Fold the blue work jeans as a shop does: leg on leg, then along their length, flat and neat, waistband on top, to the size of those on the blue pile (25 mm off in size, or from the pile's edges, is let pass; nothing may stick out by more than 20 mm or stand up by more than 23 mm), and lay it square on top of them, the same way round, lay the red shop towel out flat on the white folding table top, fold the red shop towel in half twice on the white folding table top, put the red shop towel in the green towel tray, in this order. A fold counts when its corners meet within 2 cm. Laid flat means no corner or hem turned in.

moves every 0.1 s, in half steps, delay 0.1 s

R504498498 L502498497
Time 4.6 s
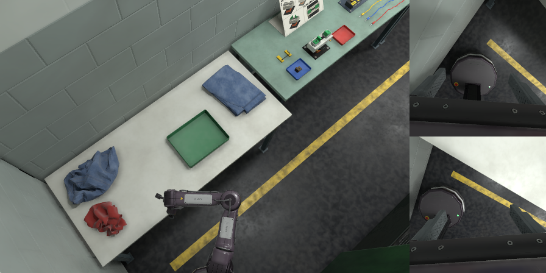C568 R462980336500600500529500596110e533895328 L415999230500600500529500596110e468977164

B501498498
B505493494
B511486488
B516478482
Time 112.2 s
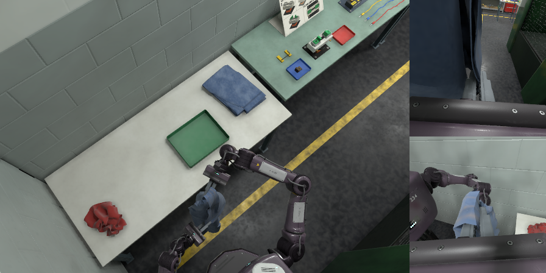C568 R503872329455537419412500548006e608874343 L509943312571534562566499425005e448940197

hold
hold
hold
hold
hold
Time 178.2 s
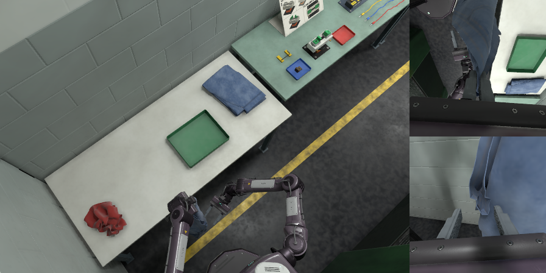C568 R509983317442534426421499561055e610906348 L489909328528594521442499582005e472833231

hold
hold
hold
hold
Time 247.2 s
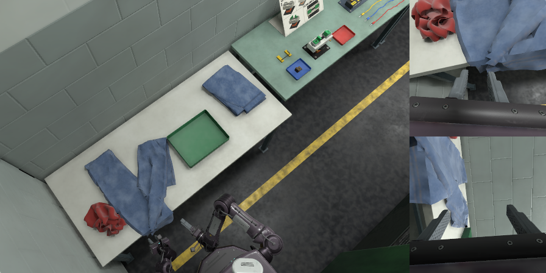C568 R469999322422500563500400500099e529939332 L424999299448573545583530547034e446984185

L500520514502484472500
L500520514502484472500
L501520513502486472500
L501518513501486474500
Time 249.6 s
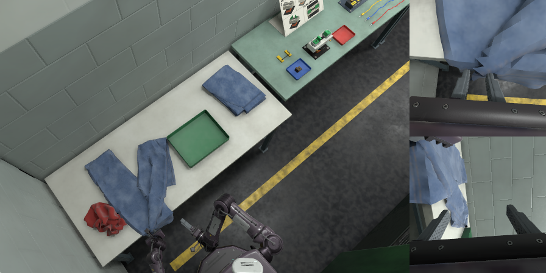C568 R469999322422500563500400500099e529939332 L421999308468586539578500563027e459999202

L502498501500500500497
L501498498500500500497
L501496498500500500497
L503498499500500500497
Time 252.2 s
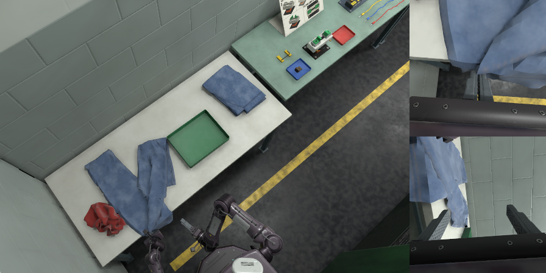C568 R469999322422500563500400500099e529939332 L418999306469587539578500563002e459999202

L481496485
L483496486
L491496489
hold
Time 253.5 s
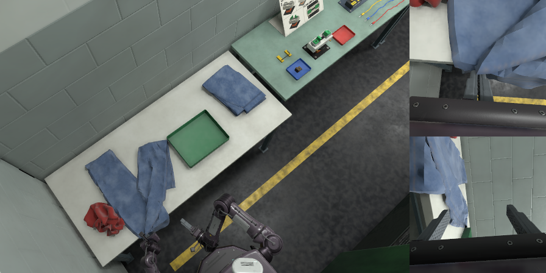C568 R469999322422500563500400500099e529939332 L414999303468586539578500563002e458998200

L503460507
L499460504
L497458501
L497460498
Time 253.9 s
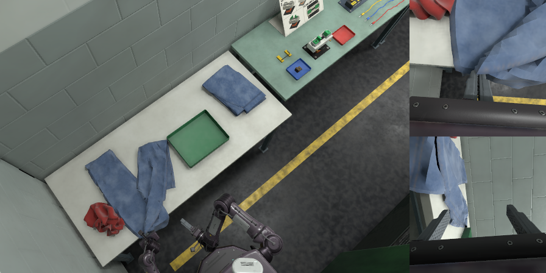C568 R469999322422500563500400500099e529939332 L414999305468586540578500563002e460999206

L498466496
L495474494
L494490491
L494504491
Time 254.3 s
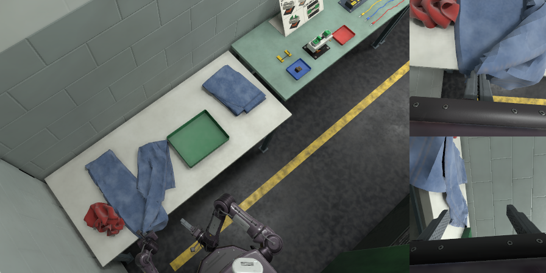C568 R469999322422500563500400500099e529939332 L412999304468586540578500563002e460999210

L494518491
L494526491
L494526491499500502500
L496526492
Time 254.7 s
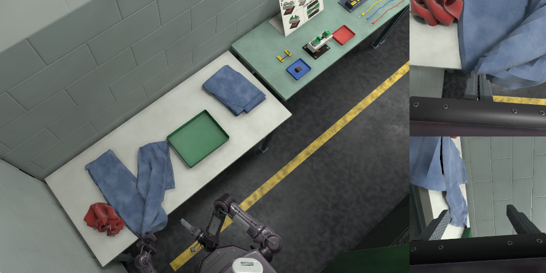C568 R469999322422500563500400500099e529939332 L411999302469586539578500563002e459999206

L497528493
L499528494
L501526496
L503526495
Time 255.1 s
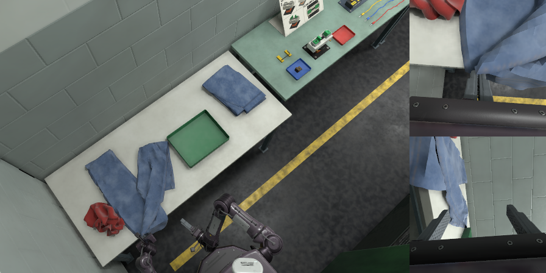C568 R469999322422500563500400500099e529939332 L409999301468586539578501563002e459999202

L502526494
L501522496
L501512498
hold
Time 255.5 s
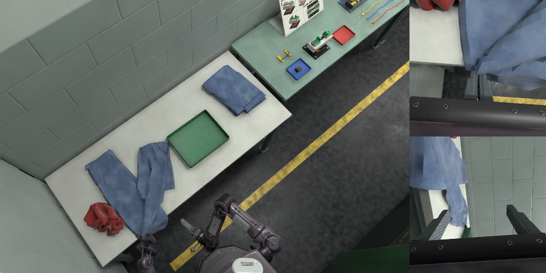C568 R469999322422500563500400500099e529939332 L409999300468586539578500563002e458998199

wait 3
L501498498
L502504497
L506512495
L506512495500498500521
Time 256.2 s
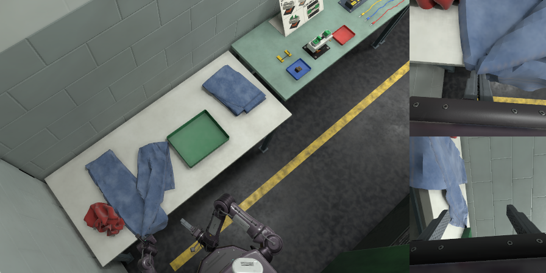C568 R469999322422500563500400500099e529939332 L409999300468586539578500563002e458998199

L502506497
L501500498500500500500
hold
L503498499
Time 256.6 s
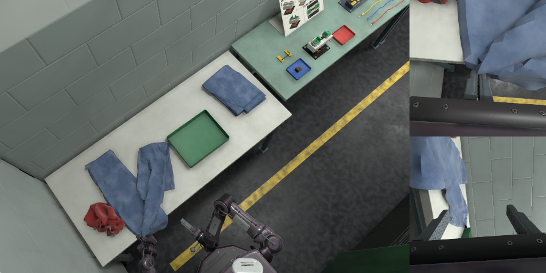C568 R469999322422500563500400500099e529939332 L409999300468586539578500563010e459998198

hold
hold
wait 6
L503496502
hold
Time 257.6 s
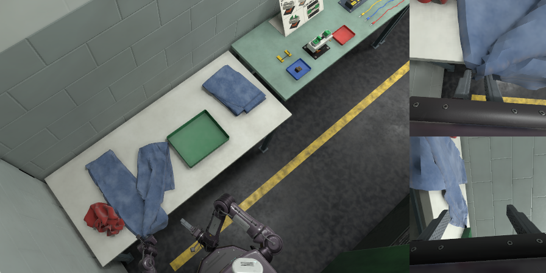C568 R469999322422500563500400500099e529939332 L410999300468586539578500563023e459998198

L503498499
hold
L504494498
L510476492e497498498
L517460485
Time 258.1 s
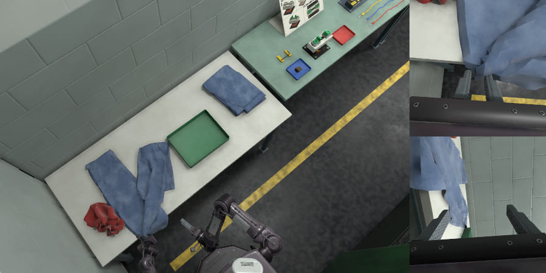C568 R469999322422500563500400500099e529939332 L410999300468586539577500563023e459998197

L518454481
R501498498500500500511 L517458482499502502540
R498500499500498500500 L511466483497506512540
R495502497498496499500 L506472487497512522540
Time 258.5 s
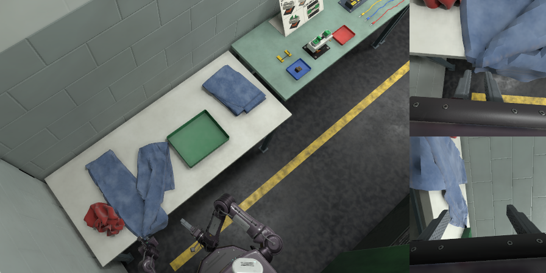C568 R469999322422500563500400500099e529939332 L413999296468586539578501563023e460999196

R492502494498496499500 L506478492496516527540
R492502494498496499500e496500495 L504482493496516527539
R493502496498494499500 L504482493498516528500
R493502496 L506482495498516528500
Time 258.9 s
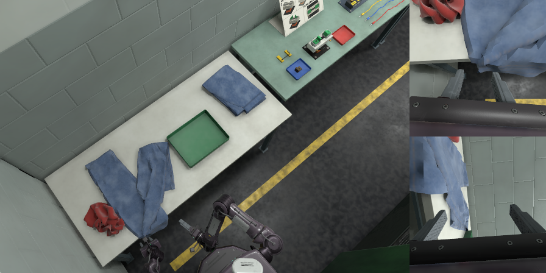C568 R467999321420501560499400501110e528939331 L414999294456580541582518554056e456992187

R493502496500496500500 L506484495495516528500
R496502495498494499500 L504482493497516529500
R496502495499494497500e496498495 L504482493498516528500
R495502497499496497500 L504484493496516527500
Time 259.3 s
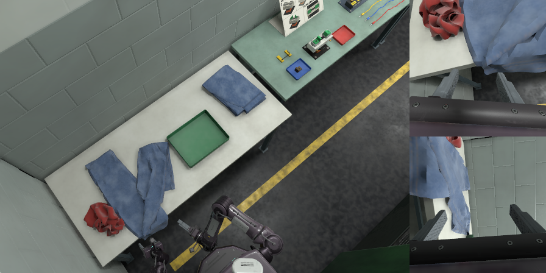C568 R465999320418502557498400502110e526937329 L414999293445571545583537543066e447980179

R493502496498496499500 L505484496498514528500
R493500496500496500500 L505484496498514528540
R491500496 L505482496497516529540
R491500496 L504482498498518532540
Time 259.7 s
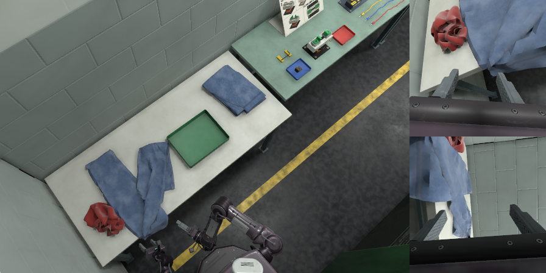C568 R463999319416504554497400502110e525937327 L415999291437560550578555532066e442972178

R493498496 L504484498498518532540
R492498497 L506486499496516531540
R491498499 L506486499496516531500
R492500497 L506486499498518532500
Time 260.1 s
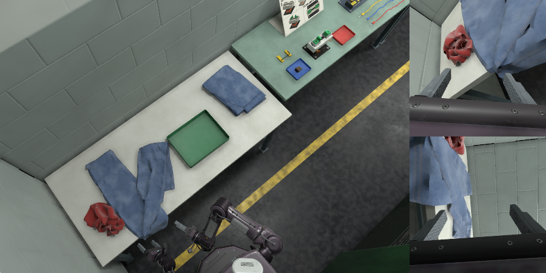C568 R460999318416504554497400502110e525937326 L416999291432546557566572520099e441972179

R491500496 L504484498498518532500
R491500496 L507484497498516532500
R492500497 L508486498496516531500
R492500497 L507488500496516531500
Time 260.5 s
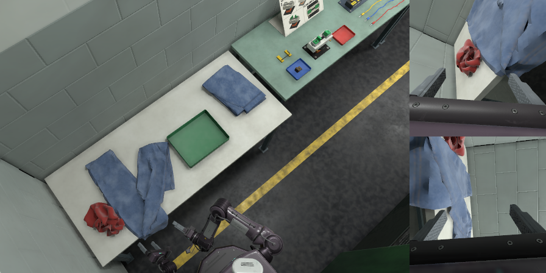C568 R458999318416504554497400502110e524938326 L416999291431531566548587510110e442973179

R491500499 L506486499498518532500
R491500499 L508488498496518531500
R489500498 L509488497496518531500
R489498498 L509486497496518531500
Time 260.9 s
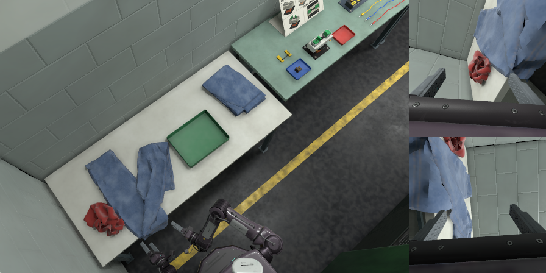C568 R455999317416504554497400502110e523938324 L418999290436515575524597501110e442972177

R492498497 L509486497496518531500
R492498497 L508486498498516528500
L506492499500510517500
L503496499
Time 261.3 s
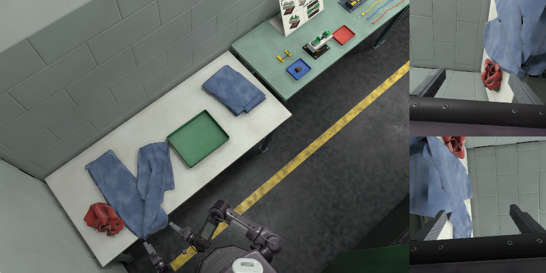C568 R452999317416504554497400502110e523939323 L419999290443505582504600497110e442970176

L503498499499500502500
hold
hold
hold
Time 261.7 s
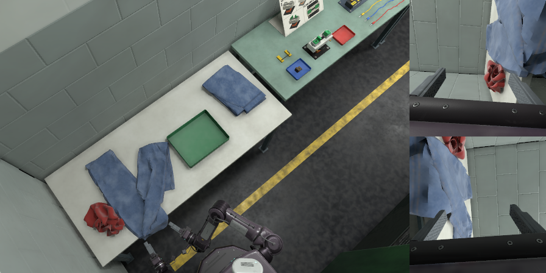C568 R452999317416504554497400502110e523939323 L419999290444504583501600496110e442970176

hold
R503500499e500504500 L503500499e494502505
R503510499e500512500 L503510499e494512505
R503522499e498524499 L502524501e499526502
R502534501e498536496 L502534501e501538503
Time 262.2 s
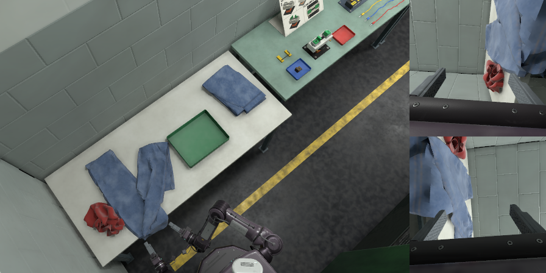C568 R452999317416504554497400502110e523940324 L419999290444504583501600496110e441971177

R503544499e496544495 L504544501e501544503
R503548499e497546493 L504548501e502546504
R503538499e498540496 L503538499e501540503
R503534499e498536499 L501532498e500536500
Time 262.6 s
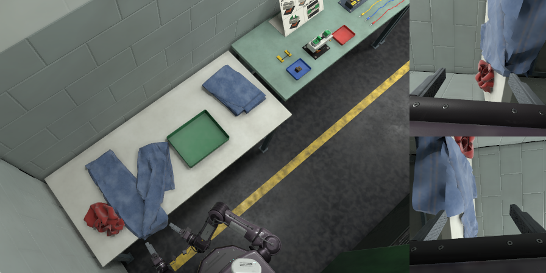C568 R452999317416504554497400502110e522951323 L419999290444504583501600497110e441983177

R503534499e500536500 L503532499e500536500
R503536499e498538499 L503536499e499538502
R502534501e498536499 L503534499e499538502
R502534501e498536499 L503534499e499538502
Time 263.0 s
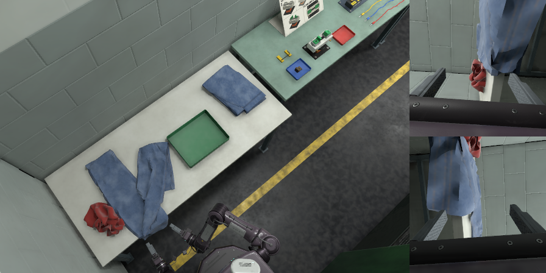C568 R452999317416504554497400502110e522957323 L419999290444504583501600496110e441989177

R503536499e498538499 L503536499e499538502
R503536499e498538499 L503534499e500538500
R503536499e498538499 L503534499e500538500
R503534499e498538499 L503536499e499538502
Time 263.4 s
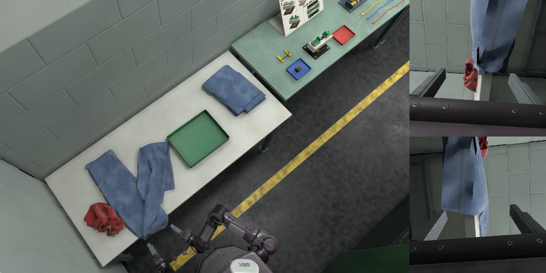C568 R452999317416504554497400502110e522968323 L419999290444504583501600496110e441999177

R503534499e498538499 L503536499e499538502
R503534499e500536500 L503532499e500536500
R503526499e502528504 L502524501e497532498
R503512499 L500512500
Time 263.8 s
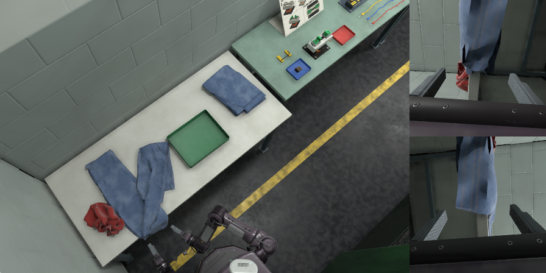C568 R452999317416504554497400502110e523976323 L419999290444504583501600496110e441999177

hold
hold
R503500499
hold
hold
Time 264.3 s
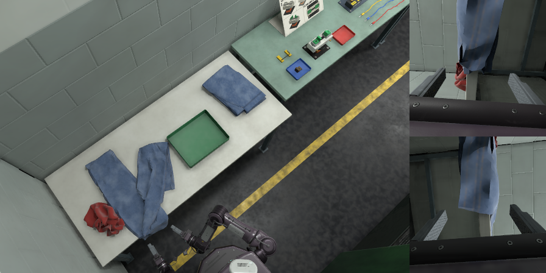C568 R452999317416504554497400502110e523976323 L419999290444504583501600496110e441999177

hold
Re498512496
Re497518493
Re496518492 L503498499
Re495516489
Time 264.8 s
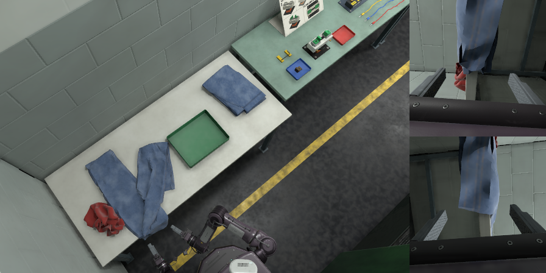C568 R452999317416504554497400502110e522978323 L419999290444504583501600496110e441999177

Re493518488
Re495518487 L503498499
Re493518486
Re492520483
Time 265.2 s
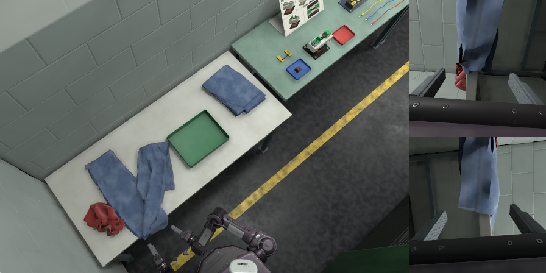C568 R452999317416504554497400502110e521981321 L419999290444504583501600496110e441999177

Re492520483
hold
hold
hold
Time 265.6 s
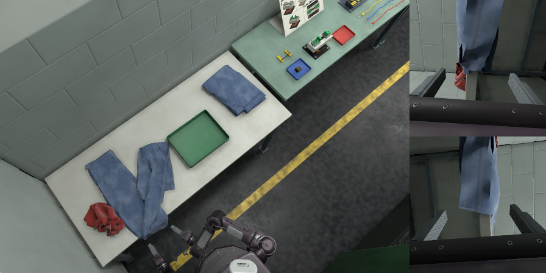C568 R452999317416504554497400502110e521985319 L419999290444504583501600496110e441999177

hold
Re496502495
R503496499e498506499 L503496499e497506498
Re503510507 Le496508495
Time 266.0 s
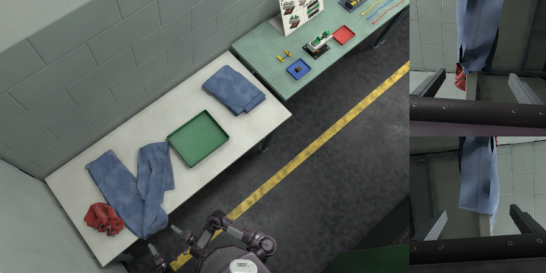C568 R452999317416504554497400502110e521985319 L419999290444504583501600496110e441999177

Re505512513 Le495512494
Re508516517 Le493514493
Re508518517 Le494514491
Re509520516 Le494514491
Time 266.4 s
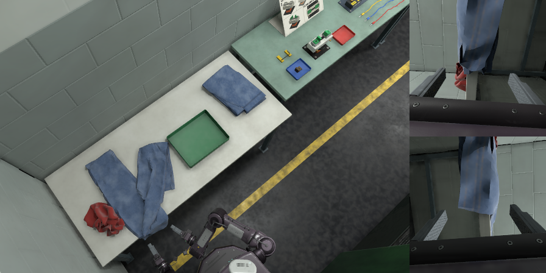C568 R452999317416504554497400502110e522989322 L419999290444504583501600496110e440999175

Re509520516 Le494516491
Re509518516 Le496516492
Re508514513 L502498501e496514495
R504500498e504510508 Le496510495
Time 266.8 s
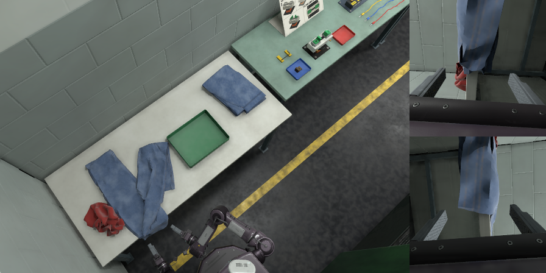C568 R452999317416504554497400502110e525994327 L419999290444504583501600496110e439999173

Re501506503 L503500499e497508498
hold
hold
hold
hold
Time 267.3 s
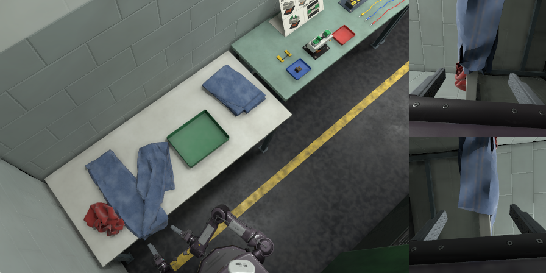C568 R452999317416504554497400502110e527996329 L419999290444504583501600496110e438999172

hold
Re497480498
Re499468502
Re501468503
Re501470503
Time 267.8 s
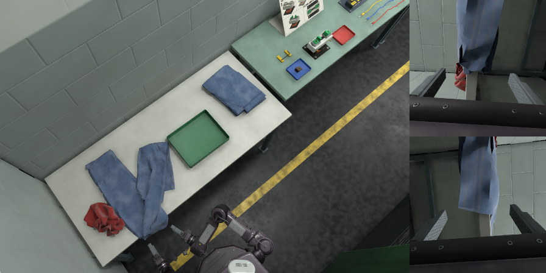C568 R452999317416503554497400502110e527993329 L419999290444504583501600496110e438999172

Re502470501
Re502472501
hold
Re503478499
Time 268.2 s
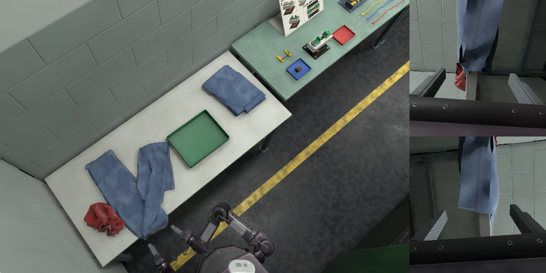C568 R452999317416503554497400502110e528988331 L419999290444504583501600496110e438999172

hold
Re503478499
hold
R496498507 L497496508
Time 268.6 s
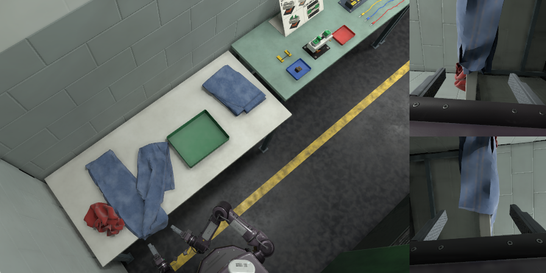C568 R452999317416504554497400502110e529983331 L419999290444504583501600496110e438999172

R472504524 L481492531501500498500
R449506540e484480477 L466492554
R438502545 L459494564
R441498544 L463494562500500500494
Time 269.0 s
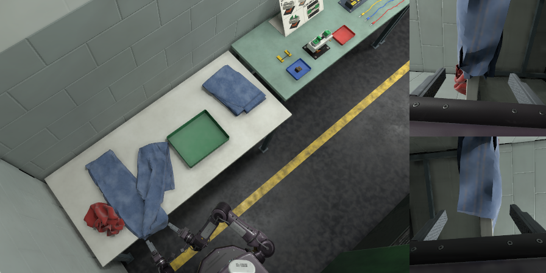C568 R446999322416503554497400502110e527981328 L415999296444503583502600497110e438999175

R451498537 L470494552
R462496525 L477492540500500500486
R474490516 L484490528
R484488509499500502495 L489488519500500500482
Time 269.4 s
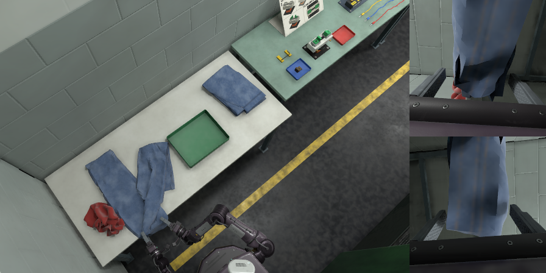C568 R433999330416503554497400502110e524980325 L406999309444503583502600497103e436999183

R493486503 L497488508
R501486498500498500490 L501490498500500500496
R511490495 L506492492
R516494491500500500485 L511494488500500500493
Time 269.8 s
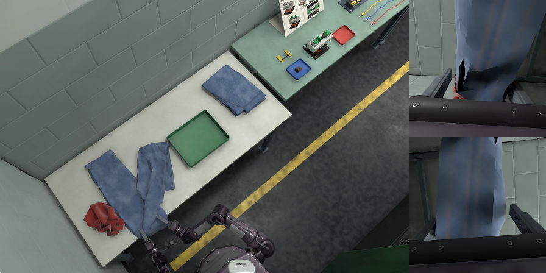C568 R431999331416503554497400502105e524978325 L405999311444503583502600497088e436999183

R520494489 L512494486
R521490487500500500493 L513492485500500500494
R521486487 L512492482
R523484487500500500491 L512492482500500500493
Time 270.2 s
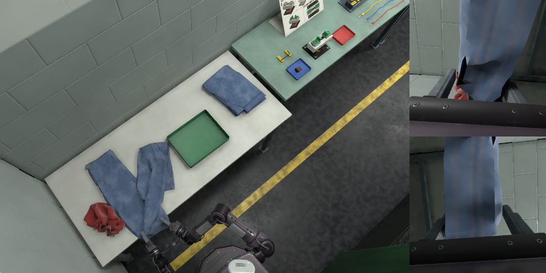C568 R435999329416504553497400502083e526977326 L407999308444504583502600497075e436999181

R522488489 L510492485
R517490492500500500490 L509490487500500500492
R514490493 L508490488
R514488493502502501488 L508488491500500500490
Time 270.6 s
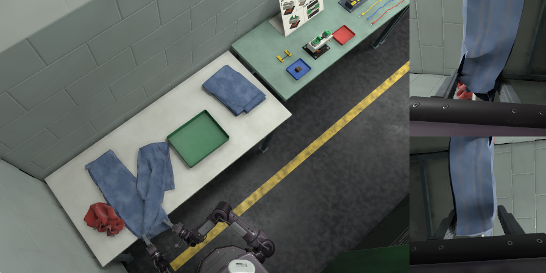C568 R439999326416504553497400502065e528975328 L409999304444504583503600497060e436999178

R512486493 L507486493
R510484492499500502490 L507486493502500501490
R509484494 L508488491502500501490
R508486496500500500497 L507488493
